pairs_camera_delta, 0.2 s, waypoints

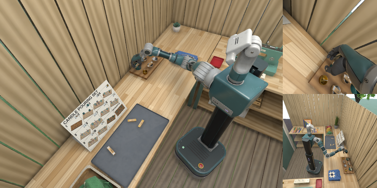R -38 -232 1495, 7 60 80, -95 -22 25, 28, tips 15 26 124, 24 68 126, 7 68 125, -10 40 66, -21 39 60. Base. Camera 1187, -6 -61 -79

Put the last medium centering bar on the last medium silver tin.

position x=-16 y=+49 z=-33 rotation rx=-0.9 ry=-4.4 rz=-5.4 grip=+1 thumb thumb_x=+0 thumb_y=+0 thumb_z=+0 index index_x=+0 index_y=+0 index_z=+0 middle middle_x=+0 middle_y=+0 middle_z=+0 ring ring_x=+0 ring_y=+0 ring_z=+0 little little_x=+0 little_y=+0 little_z=+0
